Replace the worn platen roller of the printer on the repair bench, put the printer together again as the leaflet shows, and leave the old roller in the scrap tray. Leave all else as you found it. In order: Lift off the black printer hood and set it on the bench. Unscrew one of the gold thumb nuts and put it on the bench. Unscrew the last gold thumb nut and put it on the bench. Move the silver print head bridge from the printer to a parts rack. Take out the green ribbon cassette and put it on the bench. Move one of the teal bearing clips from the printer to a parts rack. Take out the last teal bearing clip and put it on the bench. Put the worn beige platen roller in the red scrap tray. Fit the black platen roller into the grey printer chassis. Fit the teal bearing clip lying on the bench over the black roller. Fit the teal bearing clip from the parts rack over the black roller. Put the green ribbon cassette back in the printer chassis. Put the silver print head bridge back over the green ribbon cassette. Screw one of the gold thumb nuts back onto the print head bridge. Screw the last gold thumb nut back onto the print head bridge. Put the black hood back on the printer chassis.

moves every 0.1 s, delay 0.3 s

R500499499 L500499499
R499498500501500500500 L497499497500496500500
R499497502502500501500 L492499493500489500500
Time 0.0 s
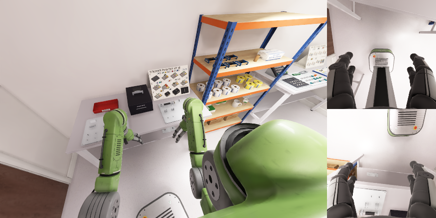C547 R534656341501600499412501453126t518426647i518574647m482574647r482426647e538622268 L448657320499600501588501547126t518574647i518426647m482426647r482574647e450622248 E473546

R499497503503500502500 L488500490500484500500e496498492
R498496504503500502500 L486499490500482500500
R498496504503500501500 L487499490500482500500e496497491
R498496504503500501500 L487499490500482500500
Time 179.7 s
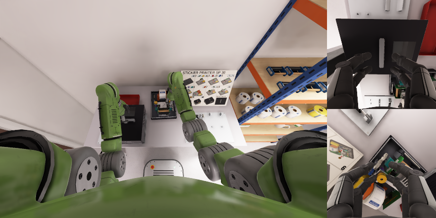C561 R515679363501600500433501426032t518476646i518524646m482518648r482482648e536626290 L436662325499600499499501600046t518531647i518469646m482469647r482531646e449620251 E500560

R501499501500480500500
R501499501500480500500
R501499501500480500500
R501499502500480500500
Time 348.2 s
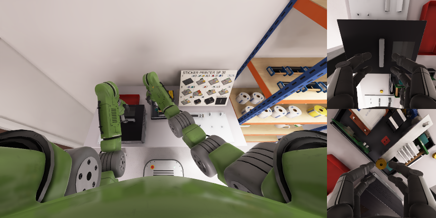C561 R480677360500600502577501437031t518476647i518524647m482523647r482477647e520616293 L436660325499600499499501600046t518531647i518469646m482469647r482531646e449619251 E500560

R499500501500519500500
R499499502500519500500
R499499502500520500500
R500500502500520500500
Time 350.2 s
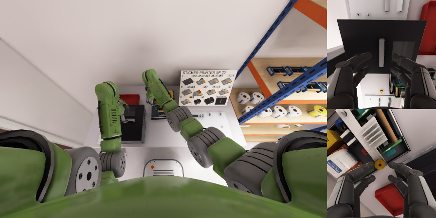C561 R479677366501600500448501414031t518476647i518524647m482523647r482477647e518614299 L436660325499600499499501600046t518531647i518469646m482469647r482531646e449619251 E500560

R503499501500520500500
R503499500500519500500
R503499500500519500500
R504499500500520500500
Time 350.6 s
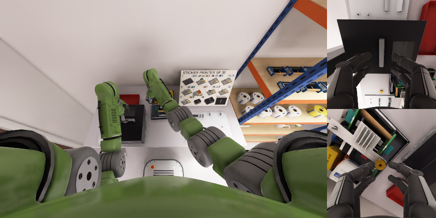C561 R480677367501600500426501432031t518476647i518524647m482523647r482477647e518614299 L436660325499600499499501600046t518531647i518469646m482469647r482531646e449619251 E500560

R504499501500520501500
R504499500500520501500
R504499499500520500500
R505499499500520500500
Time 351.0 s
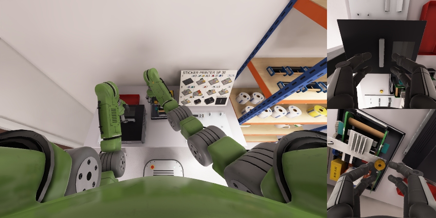C561 R481677368501600500411501455031t518476647i518524647m482523647r482477647e518614299 L436660325499600499499501600046t518531647i518469646m482469647r482531646e449619251 E500560

R505499499500519500500
R505499499500519500500
R504499499500520500500
R504499499500520500500
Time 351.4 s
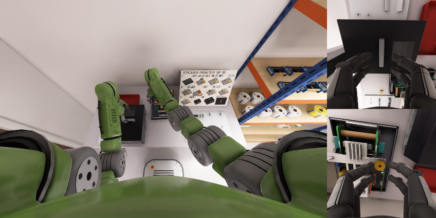C561 R482677368501600500402501483031t518476647i518524647m482523647r482477647e519615299 L436660325499600499499501600046t518531647i518469646m482469647r482531646e449619251 E500560

R504499498500520500500
R504499498500519500500
R504500497500519501500
R504500497500520501500
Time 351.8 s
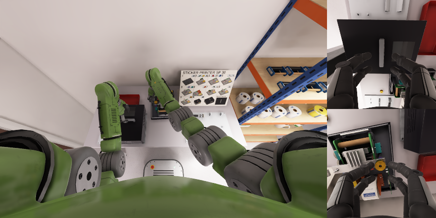C561 R484677368500600500401501511031t518476647i518524647m482523647r482477647e520616299 L436660325499600499499501600046t518531647i518469646m482469647r482531646e449619251 E500560

R504499497500520500500
R504498498500520500500
R504499497500519500500
R503500498500513500500
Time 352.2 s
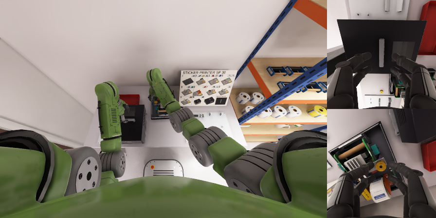C561 R485677368500600499408500538031t518476647i518524647m482523647r482477647e521617298 L436660325499600499499501600046t518531647i518469646m482469647r482531646e449619251 E500560

hold
hold
R501501499
R501502499499500500500
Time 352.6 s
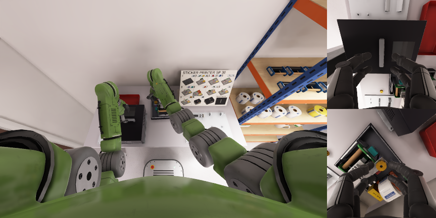C561 R486677367500600499420500560031t518476647i518524647m482523647r482477647e521618298 L436660325499600499499501600046t518531647i518469646m482469647r482531646e449619251 E500560

hold
R501500499500500500500
hold
hold
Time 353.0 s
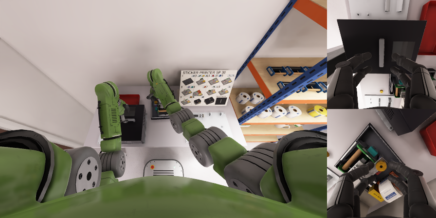C561 R486678367500600499421501561031t518476647i518524647m482523647r482477647e521618298 L436660325499600499499501600046t518531647i518469646m482469647r482531646e449619251 E500560

Rt500503500i500497500m500497500r500503500
Rt500505500i500495500m500495500r500505500
Rt500505500i500495500m500495500
Rt500505500i500495500m500495500r500505500
Rt500501500i500495500m500495500r500505500
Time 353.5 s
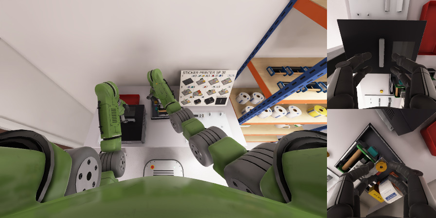C561 R486678367500600499421501561030t518477647i518523647m482523647r482477647e521618298 L436660325499600499499501600046t518531647i518469646m482469647r482531646e449619251 E500560

Ri500499500m500495500r500505500
Rm500494500r500505500
Rm500494500r500505500
Rm500494500r500505500
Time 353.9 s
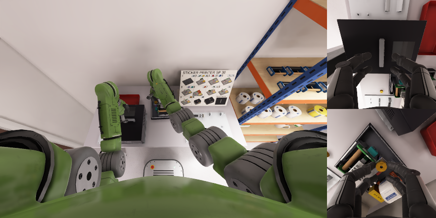C561 R486678367500600499421501561022t518481647i518519647m482517647r482483647e521618298 L436660325499600499499501600046t518531647i518469646m482469647r482531646e449619251 E500560

Rm500494500r500505500
Rm500494500r500505500
Rr500505500
Rt500504499i500495498m500496498r500503498
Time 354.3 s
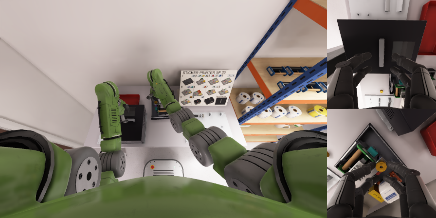C561 R486678367500600499421501561022t518480647i518519647m482510647r482489647e521618298 L436660325499600499499501600046t518531647i518469646m482469647r482531646e449619251 E500560

Rt500507498i500490497m500492496r500507496
Rt500506498i500492497m500494496
Rt500506498i500491498m500493497
hold
R501499499500499500500t500506498i500491497m500493497r500507497
R500498500500492500500t500507498
R499498500500485500500
R498498500500481500500i500490497m500492497
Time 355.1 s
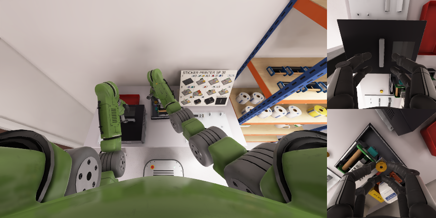C561 R486678367500600499421501561020t518482647i518518647m482505646r482493646e521618298 L436660325499600499499501600046t518531647i518469646m482469647r482531646e449619251 E500560

R497498500500480500500r500508497
R497498500500480500500m500492496
R497499499500480501500i500491497
R497499499500480501500
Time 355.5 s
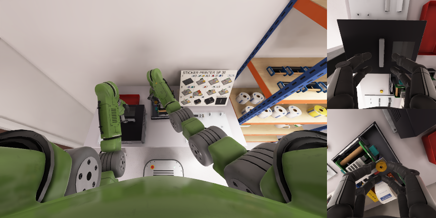C561 R486678368501600498411501546020t519482647i518518647m482505646r482493646e521617299 L436660325499600499499501600046t518531647i518469646m482469647r482531646e449619251 E500560

R497499499501480500500t500509497i500490497m500491496r500509496
R497499499501480500500t500510496i500489496m500490495r500510495
R497499499500480500500t500511496i500488496m500489495r500511495
R497499499500480500500
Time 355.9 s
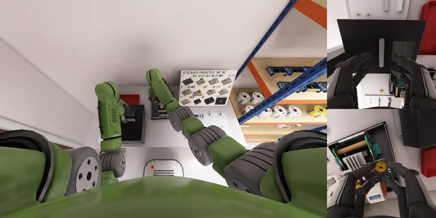C561 R484678368500600498402501519020t519481647i518517647m482505646r482493646e520616299 L436660325499600499499501600046t518531647i518469646m482469647r482531646e449619251 E500560

R497499499500481500500r500511495
R497499499500481500500
R497498499500480500500
R497498498500480500500
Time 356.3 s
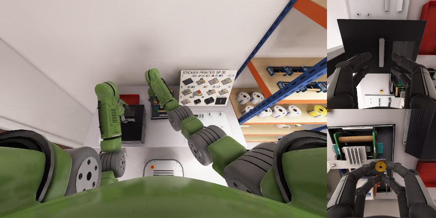C561 R483678368501600499400501490019t519481647i518516647m482505646r482493646e519615300 L436660325499600499499501600046t518531647i518469646m482469647r482531646e449619251 E500560

R497499498500481501500
R497499498500481501500
R497499497500480500500
R497499497500480500500
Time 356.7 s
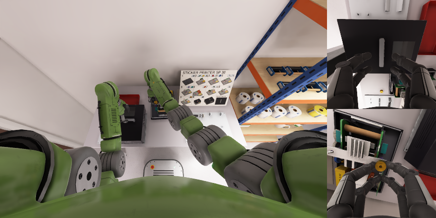C561 R481678368502600499407501463019t519481647i518516647m482505646r482493646e518614300 L436660325499600499499501600046t518531647i518469646m482469647r482531646e449619251 E500560

R497499497500480500500
R497499497500480500500
R497499496500480500500
R497499496500481501500
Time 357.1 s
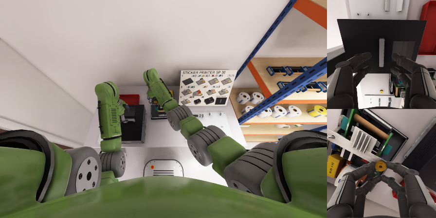C561 R480678367501600499421501438019t519481647i518516647m482505646r482493646e518614300 L436660325499600499499501600046t518531647i518469646m482469647r482531646e449619251 E500560

R498499496500481501500
R498499496500480500500
R498499495501480500500
R498499495501480500500
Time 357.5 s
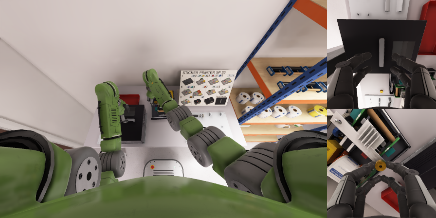C561 R479678366501600500442501419019t519481647i518516647m482505646r482493646e517614299 L436660325499600499499501600046t518531647i518469646m482469647r482531646e449619251 E500560

R498499495500481500500i501489496
R498499495499481500500t499511496i501489496
R498499495500480500500i501489496
R498499495500480501500i501489496
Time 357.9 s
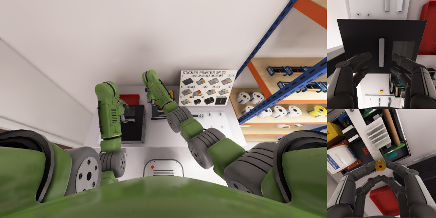C561 R479678365501600501467501406019t519481647i518516647m482505646r482493646e518615298 L436660325499600499499501600046t518531647i518469646m482469647r482531646e449619251 E500560

R499499494500480501500i502488496
R499499495500481500500i502488496
R500500495500480500500i502489496
R500500495500480500500i502488495
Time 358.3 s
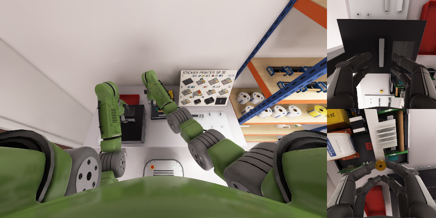C561 R478678364501600501495501400019t519481647i518517647m482505646r482493646e517615297 L436660325499600499499501600046t518531647i518469646m482469647r482531646e449619251 E500560

R500500495500481500500i502488495
R500499495500481500500i502488495
R500499495499480500500i502488495
R501499495499480500500i502487495
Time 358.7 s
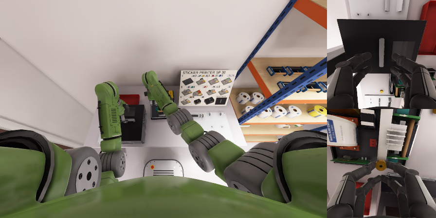C561 R479678363501600501523501403019t518482647i518517647m482505646r482493646e518615296 L436660325499600499499501600046t518531647i518469646m482469647r482531646e449619251 E500560

R501499495500480500500i502487495
R501499495500480500500i502487495
R501499495500480500500i502487495
R501499496500481500500i502487495
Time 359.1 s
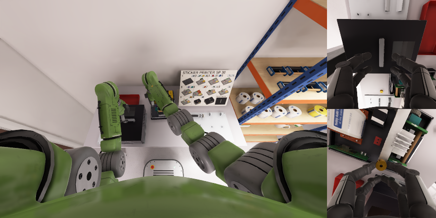C561 R479678361501600501549500413019t518482647i518517647m482505646r482493646e518615295 L436660325499600499499501600046t518531647i518469646m482469647r482531646e449619251 E500560

R501499496500481500500i502487495
R501499496500480500500i502486495
R502500495500480501500t500508497i502486496
R502500495500480501500i502486495
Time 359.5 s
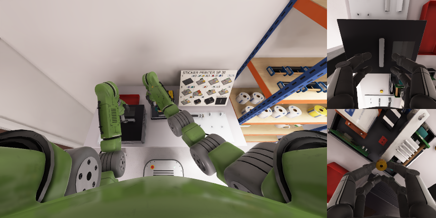C561 R480678360500600501572501430019t518483647i518518647m482505646r482493646e519616294 L436660325499600499499501600046t518531647i518469646m482469647r482531646e449619251 E500560

R503500496500480500500i502486495
R503499496499480500500i502485495
R503499496499480500500i502486495
R503499497500481500500i502486495
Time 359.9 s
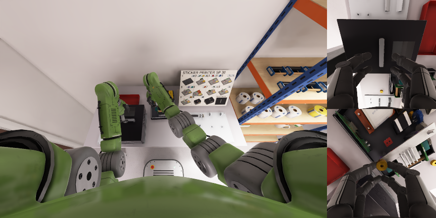C561 R481678360499600502588501453019t519483646i518519647m482505646r482493646e520617292 L436660325499600499499501600046t518531647i518469646m482469647r482531646e449619251 E500560

R503500497500481500500i502485495
R503500497500480500500i502485495
R503500498500481500500i502485495
R502500498500488500500i502485495
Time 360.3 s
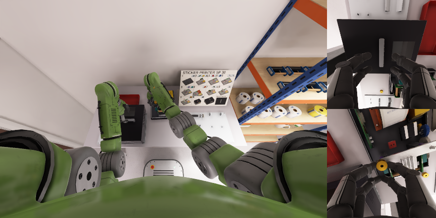C561 R482678359499600501598501480019t519483646i518519647m482505646r482493646e521616292 L436660325499600499499501600046t518531647i518469646m482469647r482531646e449619251 E500560

Ri502485495
Ri502485495
Ri502485495
R500499498i502485495
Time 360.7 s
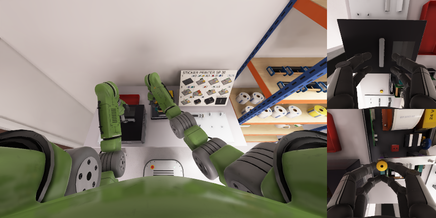C561 R483678359499600501600501504019t519484646i518519647m482505646r482493646e521616292 L436660325499600499499501600046t518531647i518469646m482469647r482531646e449619251 E500560

Ri502485495
R500498498i502485495
R500497498i502485495
R500497498i502485495
Ri502485495
R500498498i502485495
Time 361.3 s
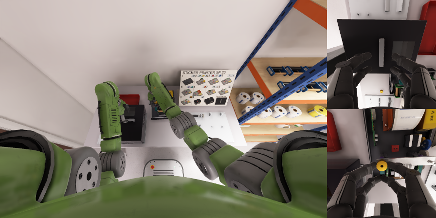C561 R483678359499600501600501504019t519483646i518519647m482505646r482493646e521616292 L436660325499600499499501600046t518531647i518469646m482469647r482531646e449619251 E500560

Ri502485495
Ri502485495
Ri502485494
R501499498i502485494
R502498498i502485494
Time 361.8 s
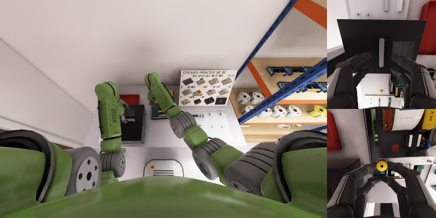C561 R483677359499600501600501504019t519483646i518519647m482505646r482493646e521616292 L436660325499600499499501600046t518531647i518469646m482469647r482531646e449619251 E500560

R501496498i502485495
R501495499t500507497i502488496m500490495r500509496
R501494499t500504499i502492498m500494498r500505498
R500493499t500503499i502492498m500495498r500504499
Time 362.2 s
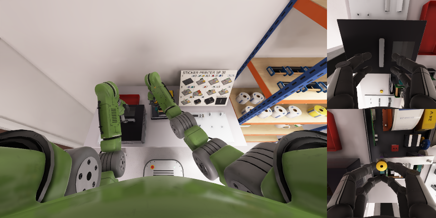C561 R484677359499600501600501504019t519483647i518518647m482505646r482493646e522616292 L436660325499600499499501600046t518531647i518469646m482469647r482531646e449619251 E500560

R500493499i502492498
R501493499i502493498r500505498
R501493499i502493498
R501493498i502493498
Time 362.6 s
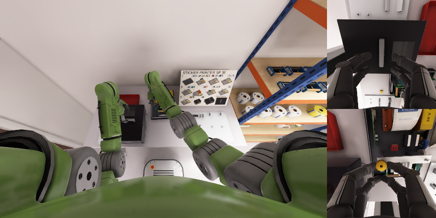C561 R483675359499600501600501504020t519482647i518518647m482505646r482493646e522615292 L436660325499600499499501600046t518531647i518469646m482469647r482531646e449619251 E500560

R501494498i502493498
Ri503493498
R501498499i503493498
Ri503493498
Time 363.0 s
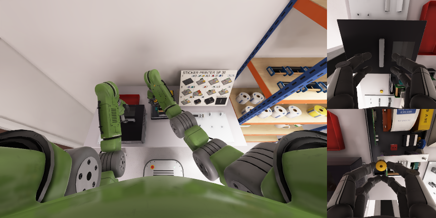C561 R483672359499600501600501504020t519482647i518518647m482505646r482493646e522614292 L436660325499600499499501600046t518531647i518469646m482469647r482531646e449619251 E500560

Ri503493498
R501499497500502500500i503493498
R500498491500509500500i503493498
R499498485500515500500i503493498
R498497482500518500500i503493498
R497496481500519500500i503493498
